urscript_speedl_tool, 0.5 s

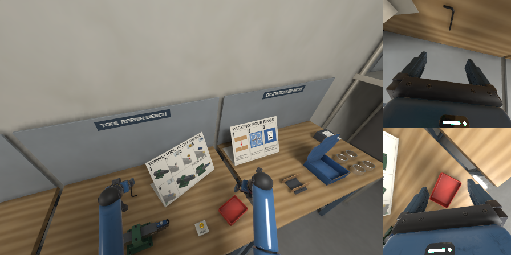R 285 746 395, 1 95 30, 95 9 -31, 94. L -373 726 433, -23 70 67, -93 3 -36, 94. Base. Camera 905, 0 62 79, 100 0 0

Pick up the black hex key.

speedl(in_tool([-0.010, 0.003, 0.030, 0.00, 0.00, 0.00]), a=5) # right
rq_move(0) # right
speedl(in_tool([0.025, 0.001, 0.023, 0.00, 0.00, 0.00]), a=5) # left
rq_move(0) # left
set_base([0.000, -0.001, 0.000])
